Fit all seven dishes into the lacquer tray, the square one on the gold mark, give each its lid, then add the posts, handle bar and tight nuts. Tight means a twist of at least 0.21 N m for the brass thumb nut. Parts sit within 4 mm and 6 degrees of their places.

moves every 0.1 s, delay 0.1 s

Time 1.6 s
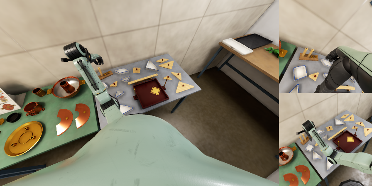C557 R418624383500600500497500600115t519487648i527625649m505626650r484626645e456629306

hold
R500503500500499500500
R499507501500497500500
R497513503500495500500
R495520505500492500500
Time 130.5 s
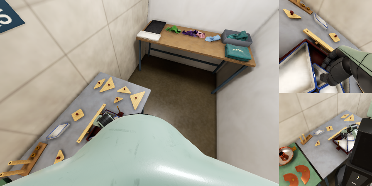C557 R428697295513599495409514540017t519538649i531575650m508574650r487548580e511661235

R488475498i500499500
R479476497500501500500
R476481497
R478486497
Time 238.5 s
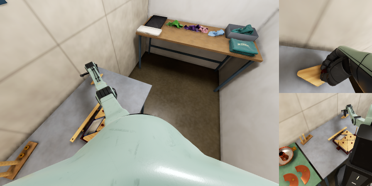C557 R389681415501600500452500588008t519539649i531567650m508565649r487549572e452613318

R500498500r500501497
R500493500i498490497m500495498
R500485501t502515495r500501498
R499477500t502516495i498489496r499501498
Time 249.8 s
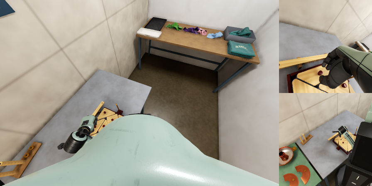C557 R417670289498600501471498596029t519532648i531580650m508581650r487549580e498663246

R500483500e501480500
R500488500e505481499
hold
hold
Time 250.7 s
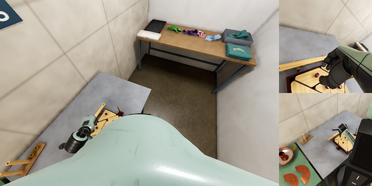C557 R417672289498600501471499596030t519531648i531580650m508581650r487549580e499662245

R501500503 B499500504
R501500503500501500500 B498500507
R502499504 B498500509
R503499506500501500500 B498500511
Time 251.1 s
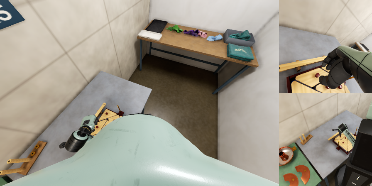C557 R417672290498600501472499596030t519531648i531580650m508581650r487549580e499662245

R504500508500502500500 B497500514
R505500510500502500500 B497500516
R506500510500503500500 B497500517
R508500512501503500500 B496500518
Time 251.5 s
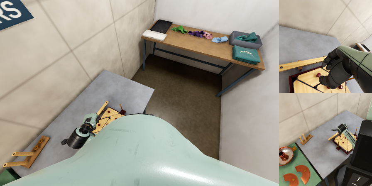C557 R419672294498600501474499597030t519531648i531580650m508581650r487549580e499662246

R509500514501503500500 B496500520
R509500514500504500500 B496500521
R509500515500504499500 B495500522
R510500516500504499500 B495500523
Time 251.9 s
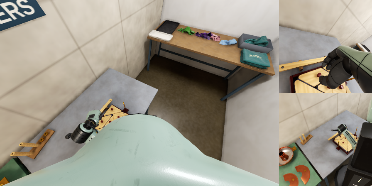C557 R423672300498600501480499598030t519531648i531580650m508581650r487549580e500662246

R512500516500505500500 B495500524
R513500516501505500500 B495500524
R513500516501505500500 B495500523
R513499517500505500500 B495500522
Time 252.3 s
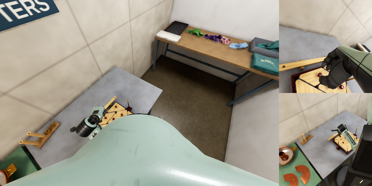C557 R428672307499600501487499599030t519531648i531580650m508581650r487549580e500662245

R514500517500505500500 B495500522
R513500515501504500500 B496500522
R513500514501504499500 B496500521
R513500514500504499500 B496500519
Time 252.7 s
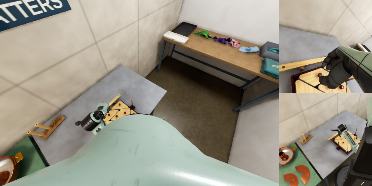C557 R434672314498600501493499600030t519531648i531580650m508581650r487549580e500662245

R513500513500504500500 B496500517
R512500511501504500500 B497500515
R512500510501504500500 B497500513
R511500509500504500500 B498500512
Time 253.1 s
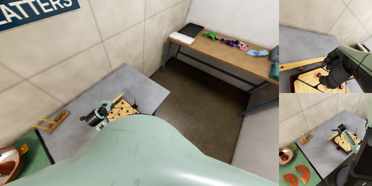C557 R440672319499600501499499600030t519531648i531580650m508581650r487549580e500662245

R509499507 B498500510
R507499506501502499500 B498500507
R506500505501502499500 B499500504
R505500504500502500500
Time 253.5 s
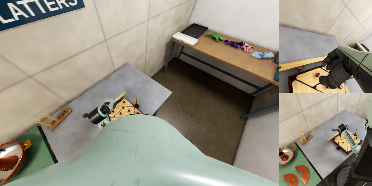C557 R444672322499600502503498600030t519531648i531580650m508581650r487549580e500662245

R501500502 B500500501
R500500502500500500500 B499500501
R500500503 B497500501
R501500504 B496500501
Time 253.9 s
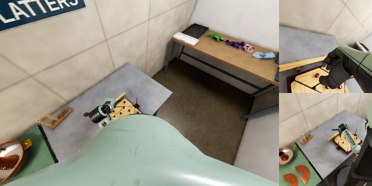C557 R444672323499600501504499600030t519531648i531580650m508581650r487549580e500662245

R501500505 B495500501
R501500506 B494500502
R501500508 B493500502
R501500509500501500500 B492500503
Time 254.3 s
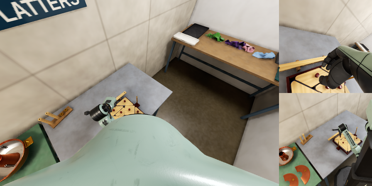C557 R445672326499600501504499600030t519531648i531580650m508581650r487549580e499662246

R501499509 B491500503
R502499510 B490500504
R502500512 B489500504
R502500513 B488500504
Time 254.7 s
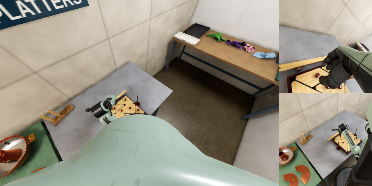C557 R445672330499600501505499600030t519531648i531580650m508581650r487549580e497662248

R503500514501501500500 B487500504
R503500515 B486500505
R503500515500501500500 B486500505
R503499516500501500500 B485500505
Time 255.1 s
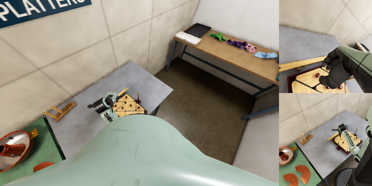C557 R446672336499600501506499600030t519531648i531580650m508581650r487549580e495662251

R503499517 B485500506
R503500517500501500500 B484500506
R504500518 B484500506
R505500518501501500500 B483500506
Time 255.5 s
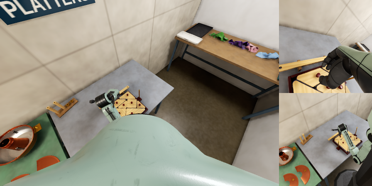C557 R448672344499600501508499600030t519531648i531580650m508581650r487549580e492661256

R505500518501502500500 B483500506
R504499518 B483500505
R504499518500501500500 B484500505
R505500519 B483500506
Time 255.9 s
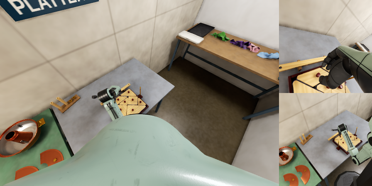C557 R450672352499600501510499600030t519531648i531580650m508581650r487549580e490660261

R505500519501501500500 B483500506
R504500517501502500500 B483500506
R504499517 B484500506
R505500517 B484500506
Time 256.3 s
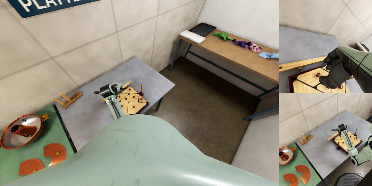C557 R452672360499600501512499599030t519531648i531580650m508581650r487549580e488659266

R505500517500501500500 B485500505
R506500516 B485500505
R506500516501501500500 B486500505
R504499515501501500500 B486500505
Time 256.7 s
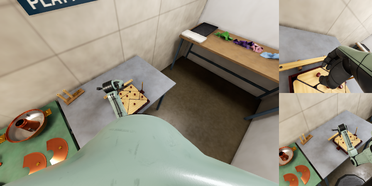C557 R454672368499600501513499599030t519531648i531580650m508581650r487549580e487658271

R504500514 B487500504
R505500514500501500500 B488500504
R505500512500502500500 B489500504
R504500511 B490500504
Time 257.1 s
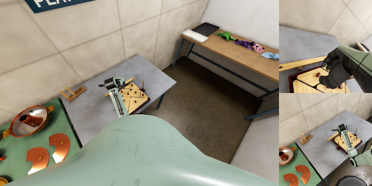C557 R456672374499600501514499599030t519531648i531580650m508581650r487549580e486657275

R503500510 B491500503
R503499509 B491500502
R504500508501501500500 B492500502
R504500507 B494500502
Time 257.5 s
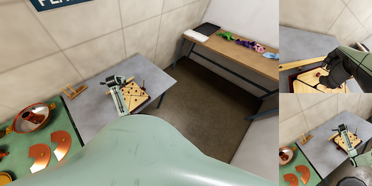C557 R458672378499600501515499599030t519531648i531580650m508581650r487549580e486656278

R503500506 B495500502
R502500505 B496500501
R501500503
R501500502 B499500500
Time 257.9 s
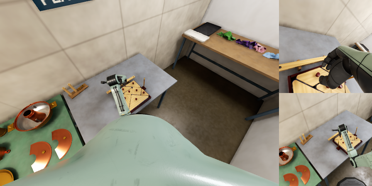C557 R459672380499600502516498599030t519531648i531580650m508581650r487549580e486655279

R502500502500501500500
R503500503 B500500501
R503500502 B500500502
R503500501 B500500503
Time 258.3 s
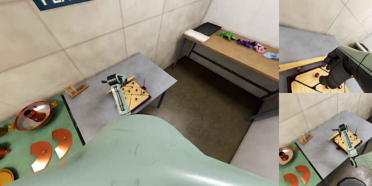C557 R460672382499600502517498599030t519531648i531580650m508581650r487549580e486655280

R502500500500501500500 B500500503
R503500500 B500500504
R504500501 B501500505
R505500501 B501500507
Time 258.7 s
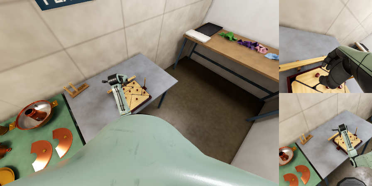C557 R461672382499600502518498598030t519531648i531580650m508581650r487549580e486655280

R505500501500501500500 B501500507
R506500501500502500500 B501500508
R508500501 B501500509
R509500501500502500500 B500500510
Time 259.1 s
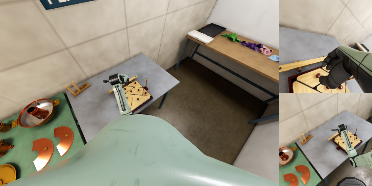C557 R463672382499600502519498598030t519531648i531580650m508581650r487549580e487655280

R510500501 B501500510
R511499501500502500500 B501500511
R512500502500502500500 B501500512
R512500501500502499500 B501500513
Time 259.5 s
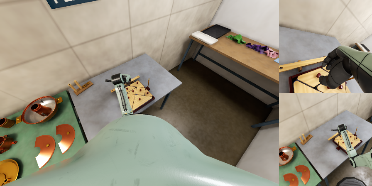C557 R468672383499600502522498598030t519531648i531580650m508581650r487549580e488655280

R513500501500503499500 B501500514
R514500501500503500500 B501500515
R516500501500503500500 B502500515
R516499501500503500500 B502500515
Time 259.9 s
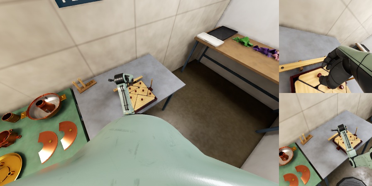C557 R474672383499600502526498597030t519531648i531580650m508581650r487549580e490655279

R518500502500503500500 B502500516
R518500501500503500500 B501500518
R518500500500503500500 B501500518
R518500500500503500500 B502500518
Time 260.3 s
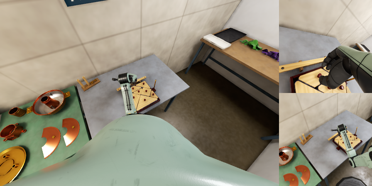C557 R482672383499600502530498595030t519531648i531580650m508581650r487549580e492656279

R520500500500504499500 B502500519
R521501500499504499500 B502500520
R521500499500504500500 B502500521
R522499499500504500500 B502500521
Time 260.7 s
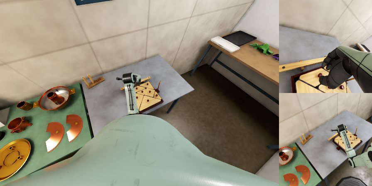C557 R491672383499600501536499593030t519531648i531580650m508581650r487549580e494656279

R523500499500504500500 B502500521
R524500499500504500500 B502500522
R525500499500505499500 B502500522
R524500498500505499500 B502500522
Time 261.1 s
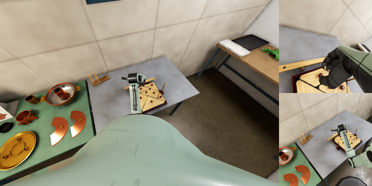C557 R501672383499600502541499591030t519531648i531580650m508581650r487549580e497656278

R524500497500505500500 B502500523
R525500496500504500500 B502500524
R526500496500504500500 B502500524
R526500496500505499500 B502500524
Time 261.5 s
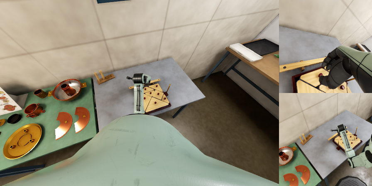C557 R512672381499600502548499588030t519531648i531580650m508581650r487549580e500656278

R526500495500505499500 B503500524
R526500494500505500500 B503500524
R527500494500505500500 B502500525
R527500494500505499500 B502500525
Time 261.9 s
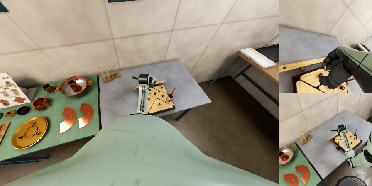C557 R524672379499600502554499584030t519531648i531580650m508581650r487549580e503657276

R527499493500505499500 B502500525
R527500492500505500500 B502500525
R527500491500505500500 B502500525
R526500491500506500500 B503500525
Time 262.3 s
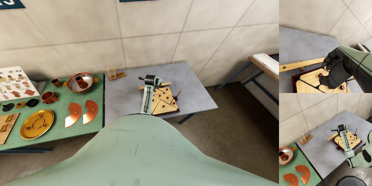C557 R536672376500600502560499580030t519531648i531580650m508581650r487549580e506657275

R527500491500506499500 B503500525
R527500491499505499500 B502500525
R526500490499505500500 B502500525
R526499489500505500500 B502500525
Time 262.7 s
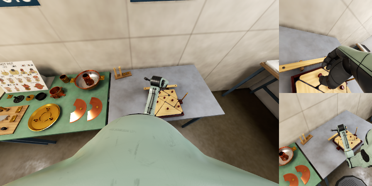C557 R547672371500600501567499575030t519531648i531580650m508581650r487549580e508657274

R526500488500505499500 B502500525
R525500488500505499500 B503500525
R524500488500505500500 B503500524
R525500488500505500500 B502500524
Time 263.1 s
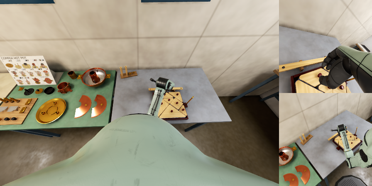C557 R559672366500600502572499569030t519531648i531580650m508581650r487549580e511657273

R525500487500505500500 B502500524
R524499486500505499500 B502500524
R522500486500505499500 B502500523
R522500486500505500500 B502500523
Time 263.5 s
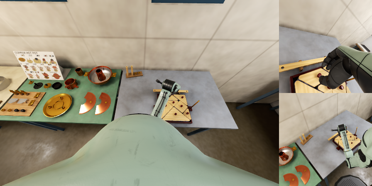C557 R569672360500600502577498564030t519531648i531580650m508581650r487549580e513657272

R522500486499505500500 B502500522
R522500486499505500500 B502500522
R521500486500505499500 B502500521
R520499486500505499500 B502500521
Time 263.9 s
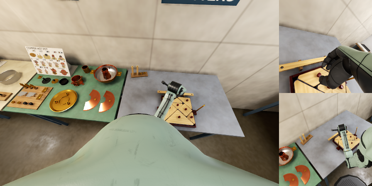C557 R579672354500600502582499558030t519531648i531580650m508581650r487549580e516657270

R519500486500504500500 B502500521
R519500486500504500500 B502500520
R518500485500505500500 B502500519
R517500485500504500500 B502500519
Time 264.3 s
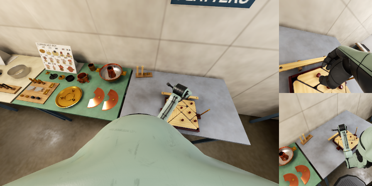C557 R587672348500600502585499552030t519531648i531580650m508581650r487549580e518657269

R516500486499504499500 B502500518
R516500486499504499500 B502500518
R515500487500504500500 B502500517
R515500487500504500500 B501500516
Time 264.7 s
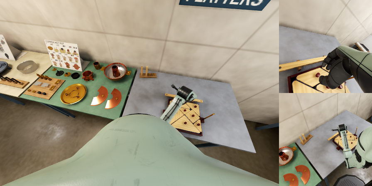C557 R594672341501600501588499547030t519531648i531580650m508581650r487549580e519657268

R514499487500503500500 B501500515
R513499487500503500500 B501500515
R512500488500503499500 B502500514
R512500489500503499500 B502500513
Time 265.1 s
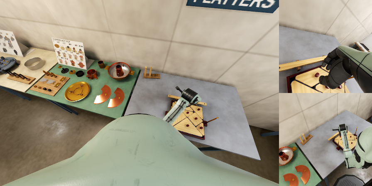C557 R600672336500600502591499542030t519531648i531580650m508581650r487549580e521657267

R511500489500503500500 B501500512
R510500489500503500500 B501500512
R509500489500503500500 B501500511
R509500490499503500500 B501500510
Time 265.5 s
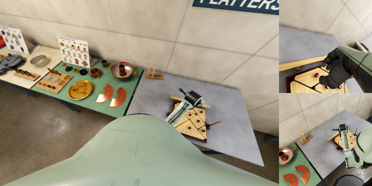C557 R605672331501600502592499538030t519531648i531580650m508581650r487549580e522657266

R508500491499502500500 B501500509
R507500492500502500500 B501500509
R507500492 B500500508
R506500493500502500500 B500500506
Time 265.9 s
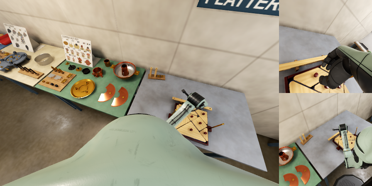C557 R608672327501600502594499535030t519531648i531580650m508581650r487549580e523657265

R506500493 B501500505
R505500494500501499500 B501500505
R504500496500501499500 B500500504
R503500496500501500500 B500500503
